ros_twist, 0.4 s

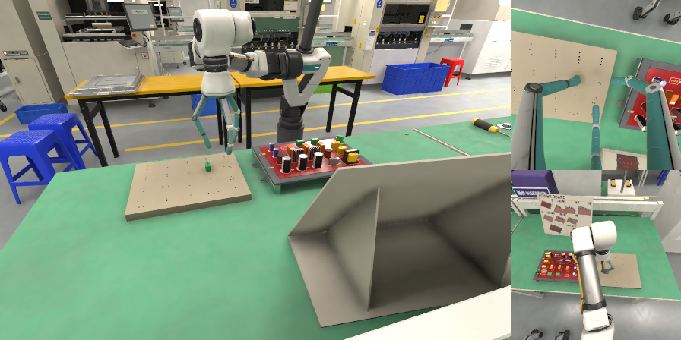R 681 -541 72, 1 2 -100, 38 92 2, 69, tips 0 -41 200, 36 21 200, -35 20 199. Base. Camera 1342 -657 398, -81 26 -53, 30 95 0

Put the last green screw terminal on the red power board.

twist: {linear: {x: 0.009, y: -0.107, z: -0.052}, angular: {x: -0.02, y: 0.02, z: 0.59}}
gripper: {position: 0.070}
thumb: {thumb_x: 0.000, thumb_y: 0.000, thumb_z: 0.000}
index: {index_x: 0.000, index_y: 0.000, index_z: 0.000}
middle: {middle_x: 0.000, middle_y: 0.000, middle_z: 0.000}
cmd_vel: {linear: {x: 0.000, y: 0.000}, angular: {z: 0.000}}
